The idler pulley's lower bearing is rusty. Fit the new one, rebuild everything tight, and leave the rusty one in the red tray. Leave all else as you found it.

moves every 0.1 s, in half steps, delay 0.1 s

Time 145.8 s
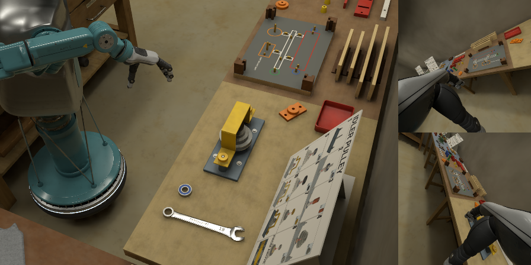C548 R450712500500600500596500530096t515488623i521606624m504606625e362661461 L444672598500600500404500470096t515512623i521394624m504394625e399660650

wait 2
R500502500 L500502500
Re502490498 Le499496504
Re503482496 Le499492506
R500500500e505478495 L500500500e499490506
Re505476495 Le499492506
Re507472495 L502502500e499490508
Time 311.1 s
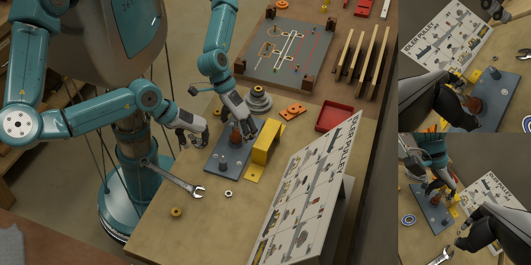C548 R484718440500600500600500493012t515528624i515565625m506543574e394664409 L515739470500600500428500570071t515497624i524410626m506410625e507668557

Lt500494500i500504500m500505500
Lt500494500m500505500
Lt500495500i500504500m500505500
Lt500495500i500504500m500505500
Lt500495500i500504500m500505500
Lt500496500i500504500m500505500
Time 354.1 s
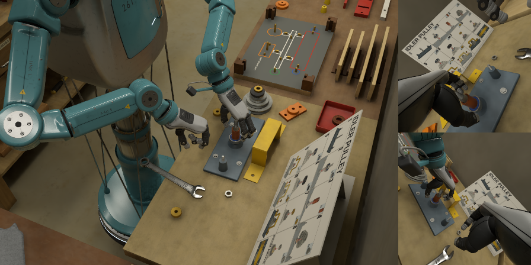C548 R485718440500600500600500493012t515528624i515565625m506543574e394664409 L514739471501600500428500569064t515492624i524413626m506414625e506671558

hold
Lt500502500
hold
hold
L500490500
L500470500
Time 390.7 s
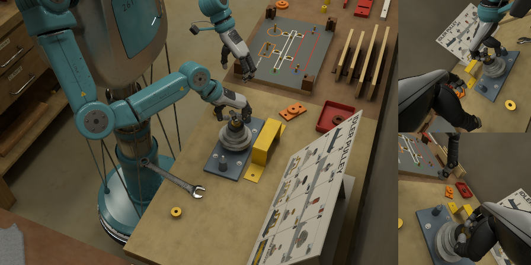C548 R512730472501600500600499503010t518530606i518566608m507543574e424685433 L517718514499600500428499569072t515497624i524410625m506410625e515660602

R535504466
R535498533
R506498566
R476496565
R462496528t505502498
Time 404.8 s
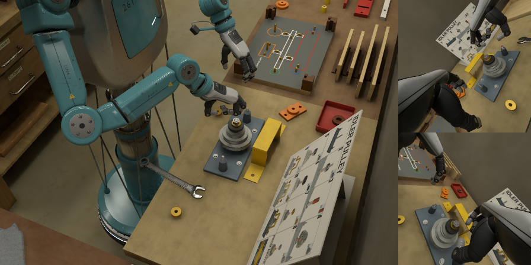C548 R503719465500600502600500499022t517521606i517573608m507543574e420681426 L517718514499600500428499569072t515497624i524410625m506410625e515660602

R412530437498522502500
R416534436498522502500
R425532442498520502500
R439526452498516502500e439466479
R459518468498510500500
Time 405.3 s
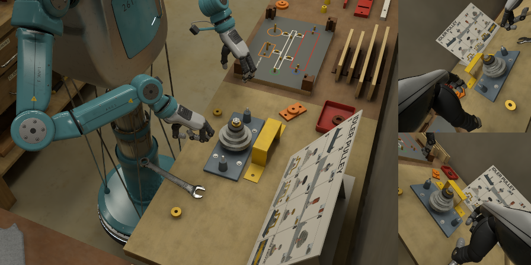C548 R481726449499600500598501479022t517521606i517573608m507543574e395676418 L516718514499600500428499569072t515497624i524410625m506410625e515660602

R480510484
hold
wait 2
Rt500499504i500503505m499500504
Rt501491512i501512514m499504520
Rt502479517i502524516m498523541
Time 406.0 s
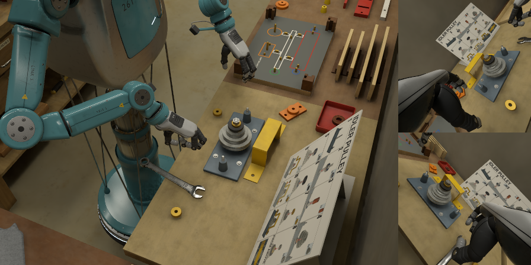C548 R478728446500600500597500476023t517521607i516574609m506543575e390672416 L517718514499600500428499569072t515497624i524410625m506410625e515660602

Rt499471512i504524510m500547545
Rt499477505i506516503m501550529
Rt498488500i505507500m502541509
Rt498496499i503504499m501522500
Rt499498499
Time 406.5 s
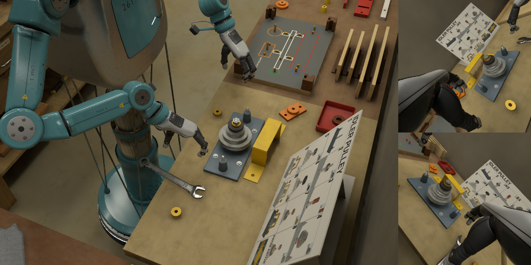C548 R478728446500600500597500476096t516490624i522604625m506596626e390672416 L517718514499600500428499569072t515497624i524410625m506410625e515660602

hold
hold
hold
R492504497513512506500t500508502i501498501m500497500
R483508491526524511500t500514502i501493501m500492500
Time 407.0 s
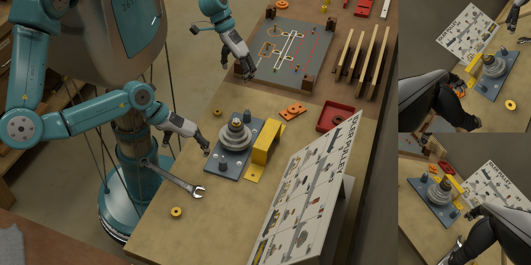C548 R478728446500600500597500476096t516488623i523603625m506606625e390672416 L517718514499600500428499569072t515497624i524410625m506410625e515660602

R474510487540536515500t499516501i500489500m500488500
R466512486551544519500t499512500i500490499m500488500
R460516483557550522500t500510500i500492499m500488500
R457516482559552523500t500512500i500490500m500488500
R455520482561554523500t500513500i500488500m500488500
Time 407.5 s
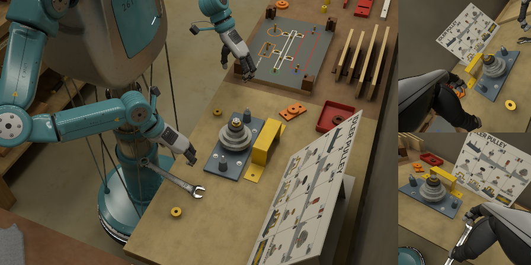C548 R470731444491592539582529451069t515507625i524590625m506591625e385667414 L517718514499600500428499569072t515497624i524410625m506410625e515660602

R455522482563554524500t500511500i500488500m500488500
R456522484561554523500t500509500i500488500m500488500
R457522488561554523500t500501500i500496500m500495500
R457522490561554523500t500503499i500498499m500498499
R459520491561554523500t500501500i500498500m500498500
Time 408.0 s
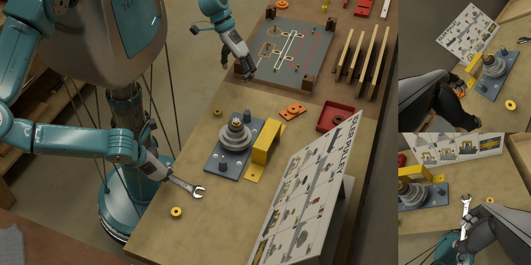C548 R459735441506555583544573448037t515522625i524573625m506573625e377660412 L517718514499600500428499569072t515497624i524410625m506410625e515660602

R459520493561554523500t500504500i500496500m500495500
R460520495561552523500
R466520496559550521500i500499500m500499500
R474522497553546520500t500506499i500498500m500498500
R482536497534530514500t500501500i500499500m500499500
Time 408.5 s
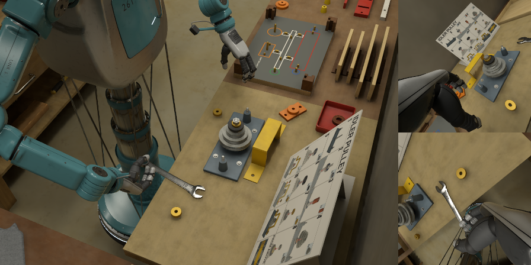C548 R450739439543510590508599485030t515525624i524570625m506569625e371664418 L516718514499600500428499569072t515497624i524410625m506410625e515660602

R491550496515514507500t500504499i500498500m500497499
R502558498t500498500i500499500m501500500
R508558499
R511554498500500500500
R509546497
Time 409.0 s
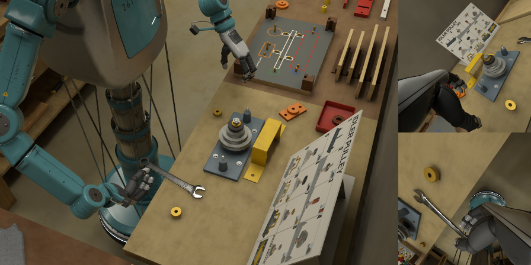C548 R449751438556499583501600501026t515527624i524568625m507568625e376675425 L517718514499600500428499569072t515497624i524410625m506410625e515660602

R506526499
hold
R500502500
hold
hold
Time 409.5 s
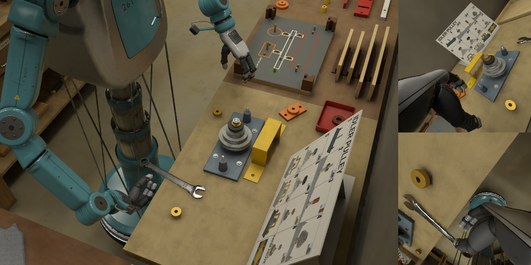C548 R450757438556499583500600501027t515526624i524568625m507568625e381680427 L516718514499600500428499569072t515497624i524410625m506410625e515660602

hold
R511496508
R521494518498500502500
R526496527
R523500531500502500500
R519500530
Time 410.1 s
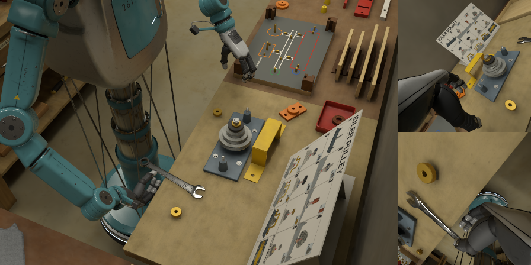C548 R453756441556500583500600500027t515526624i524568625m507568625e380680427 L517718514499600500428499569072t515497624i524410625m506410625e515660602

R512500524
R506500513
hold
hold
hold
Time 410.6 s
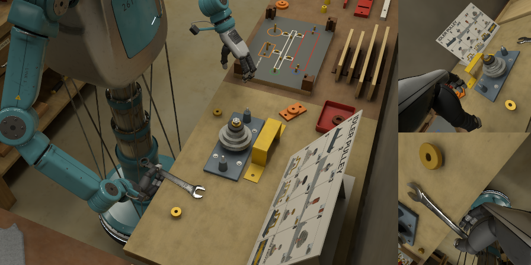C548 R456756446557500582500600500027t515526624i524568625m507568625e380681429 L517718514499600500428499569072t515497624i524410625m506410625e515660602

hold
Rt500504500i500496500m499495500
hold
Ri500496500m500495500
Rt500503500i500496500m500495500
Rt500503500i500496500m500495500
Rt500503500i500495500m500495500
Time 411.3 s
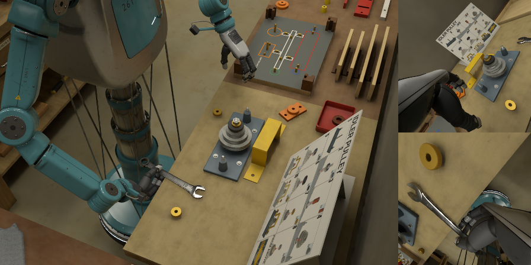C548 R456756446557500582500600500016t515531624i524562625m506561625e380681429 L517718514499600500428499569072t515497624i524410625m506410625e515660602

Rt500503500i500495500m500495500
Rt500503500i500495500m500495500
Rt500503500i500495500m500495500
Rt500503500i500495500m500499500
Rt500504501i500495500
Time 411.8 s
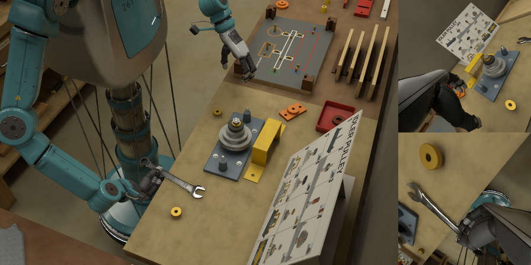C548 R456756446557500582500600500005t516535624i524555626m506554626e380681429 L517718514499600500428499569072t515497624i524410625m506410625e515660602

Rt499500500i500499499m500498499
Rt502520492i497489495m499488494
Rt505539477i494479489m498478487
Rt509550463i493473484m497473482
Rt509548464
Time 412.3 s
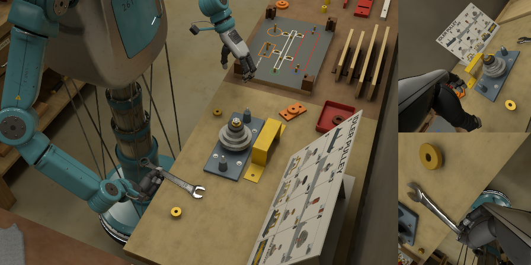C548 R456756446557500582500600500000t515538623i524552625m506553625e380681429 L517718514499600500428499569072t515497624i524410625m506410625e515660602

Rt509548464i492472483m497473481
hold
hold
hold
R500494500494500499500
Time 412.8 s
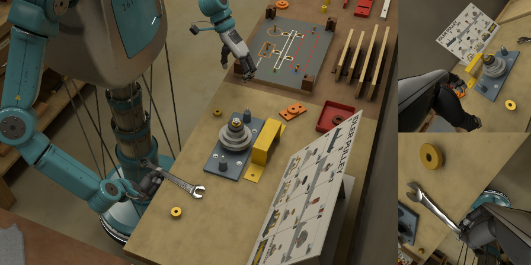C548 R456756446557500582500600500000t515539623i524553625m506553625e380681429 L517718514499600500428499569072t515497624i524410625m506410625e515660602

R500484500488500498500
R500478498486500498500
R500476500486500498500
R502476500484500497500e478470478
R502472500484502497500t507547465i492469481e480468476
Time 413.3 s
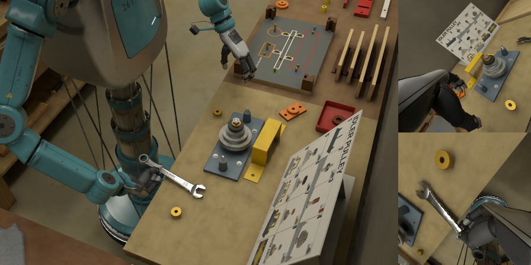C548 R456752446557508582502599489000t517540623i524554626m506552625e376677426 L516718514499600500428499569072t515497624i524410625m506410625e515660602

R496462501e478462476
R492446501496500497500
R493428503
R497418508500498498500
R508426514500490498500
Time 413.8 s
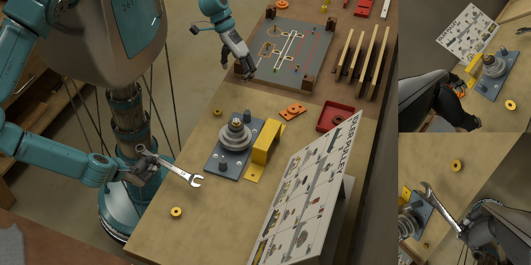C548 R455738447557512581503598483000t517540623i524554626m506552625e370665419 L516718514499600500428499569072t515497624i524410625m506410625e515660602

R518444515500482500500
R524466512500470500500
R525482509500460498500
R526490511502456498500t506546466m497474482
R528492511500454500500
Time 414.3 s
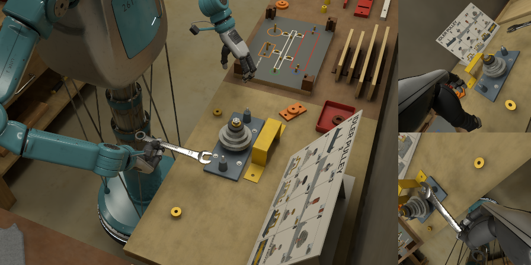C548 R459728450536512593507598484000t517540623i524554626m506552625e374660413 L517718514499600500428499569072t515497624i524410625m506410625e515660602

R532496514500454500500
R536498517500456500500
R535498519500456500500
R535498519498458498500
R528500513498466498500
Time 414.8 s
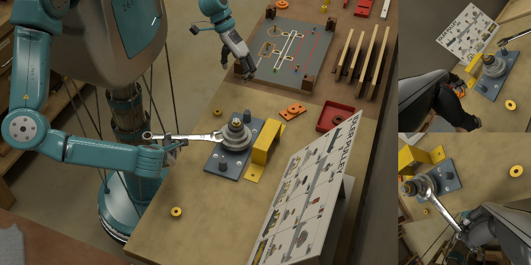C548 R466727455495512599513599489000t517540623i524554626m506552625e394672415 L517718514499600500428499569072t515497624i524410625m506410625e515660602

R521502510500476500500
R511502506500488500500
hold
hold
hold
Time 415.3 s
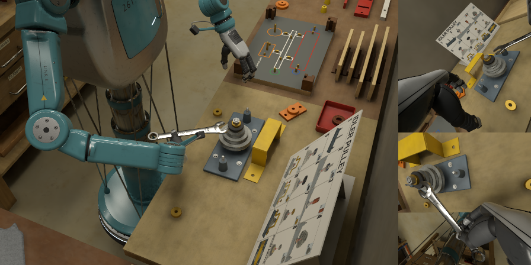C548 R469727457480512597514599491000t517540623i524554626m506552625e405675417 L517718514499600500428499569072t515497624i524410625m506410625e515660602

Rt505546466
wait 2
R509500504497498495500
R519504507494498491500
R521504510494498489500
R517504509494498491500
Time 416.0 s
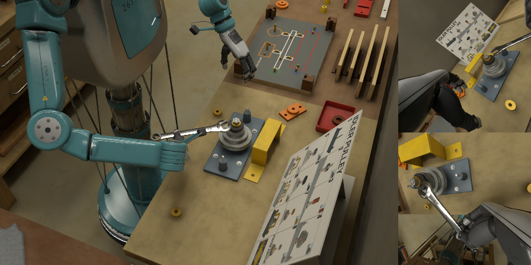C548 R472728458480516597518598488000t517540623i524554626m506552625e406675417 L517718514499600500428499569072t515497624i524410625m506410625e515660602

R509502506t504546467i492468481m497475482
R504502503498500498500
hold
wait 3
R504500501500502498500
R508502503
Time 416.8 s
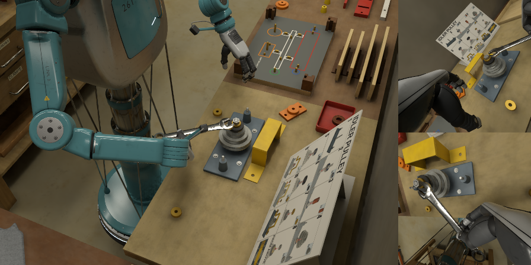C548 R474729459480519596522597486000t517540623i524554626m506552625e407676418 L517718514499600500428499569072t515497624i524410625m506410625e515660602

R509502506500502500500
R509502506
R509500504
R509500504
R511500504
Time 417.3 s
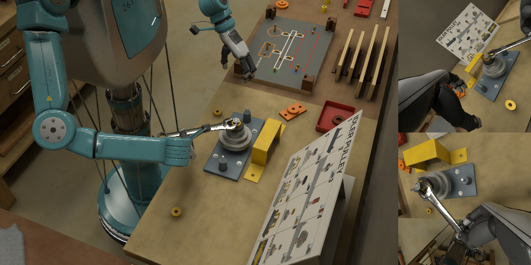C548 R476729460482519597521597485000t517540623i524554626m506552625e408677419 L517718514499600500428499569072t515497624i524410625m506410625e515660602

R511500506
R511500506t503546468i491468480m497475483
R509500504
R508498503
R507498505
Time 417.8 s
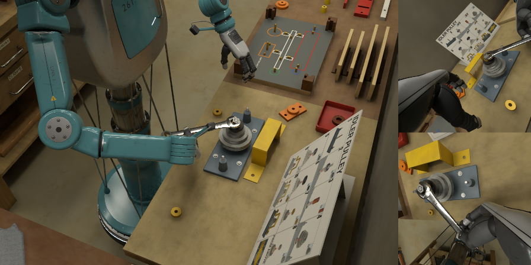C548 R479729461481519596521597485000t517540623i524554626m506552625e411677420 L517718514499600500428499569072t515497624i524410625m506410625e515660602

R505498505
R504500503
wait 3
R502498500
hold
hold
R502500498
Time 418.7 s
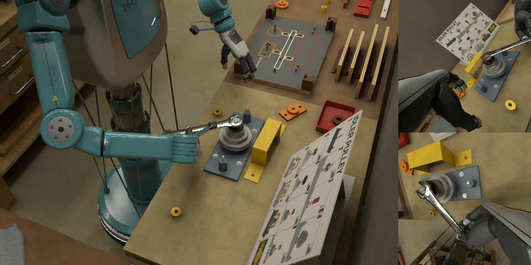C548 R480729462481519596521597485000t516540623i524554626m506552625e412678420 L516718514499600500428499569072t515497624i524410625m506410625e515660602

R502502498
R502504500
R502504500
hold
hold
R502500500
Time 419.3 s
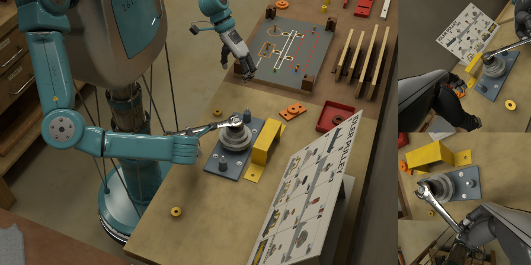C548 R480730462481519596521597485000t516540623i524554626m506552625e412678421 L516718514499600500428499569072t515497624i524410625m506410625e515660602

hold
hold
R500500500
R498500498
R498502498
Rt503545468
hold
hold
R500500500
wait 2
R496500509500508498500
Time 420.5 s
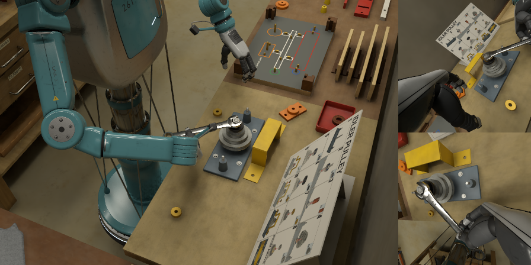C548 R480730461481519596521597485000t516540623i524554626m506552625e412678421 L517718514499600500428499569072t515497624i524410625m506410625e515660602

R495500517500516498500
R492500521500520500500
R493500525500518500500
R493500527500518500500
R493500527500520500500
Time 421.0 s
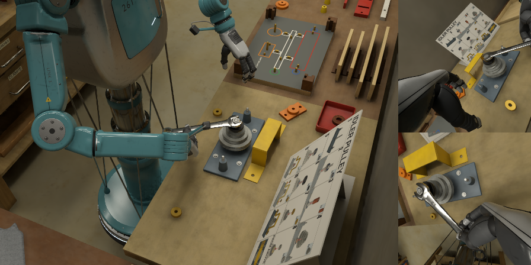C548 R479731465494519598520596483000t516540623i524554626m506552625e405679421 L516718514499600500428499569072t515497624i524410625m506410625e515660602

R493500529500520500500
R493498529500518500500
R494498531500518500500
R498500532500518500500t502545469i490468479
R500500535502518500500
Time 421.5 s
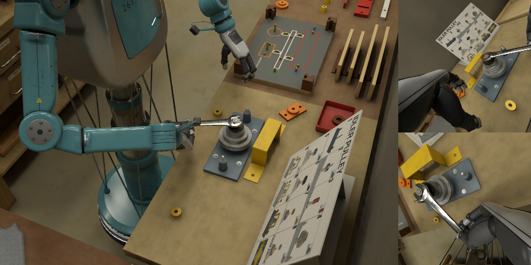C548 R479731471511520597516596479000t516540623i524554626m506552625e398679421 L517718514499600500428499569072t515497624i524410625m506410625e515660602

R500498535502518498500
R501498527
R501498518500504498500
hold
hold
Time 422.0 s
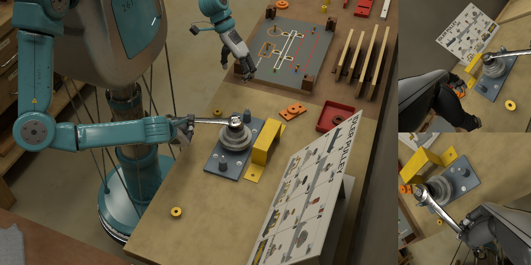C548 R479731475522519596514596477000t516540623i524554626m506552625e394680423 L516718514499600500428499569072t515497624i524410625m506410625e515660602

hold
R502500523500508500500
R502500533500514500500
R503498537502518498500
R505496538502518498500e490508512
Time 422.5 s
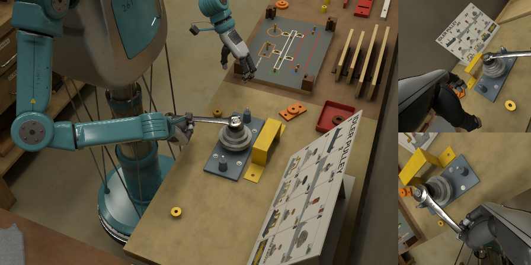C548 R479731477529519594512596476000t516540623i524554626m506552625e392680423 L516718514499600500428499569072t515497624i524410625m506410625e515660602

R505496529
hold
R503498517
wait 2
R504498521500504498500
R506496523500508498500
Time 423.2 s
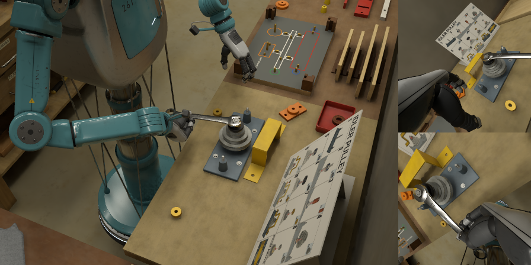C548 R480731479535519592511597476000t516540623i524554626m506552625e391681424 L516718514499600500428499569072t515497624i524410625m506410625e515660602

R504496523
hold
Rt502544470i490467479
hold
hold
R505498519500502500500
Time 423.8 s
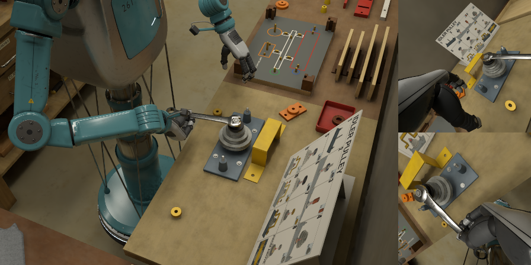C548 R480731480538519590510596475000t516540623i524554626m506552625e389681425 L516718514499600501428499569072t515497624i524410625m506410625e515660602

R506498521500504500500
hold
Rt509547465i492471483m497473481
hold
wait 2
R506498509502492498500
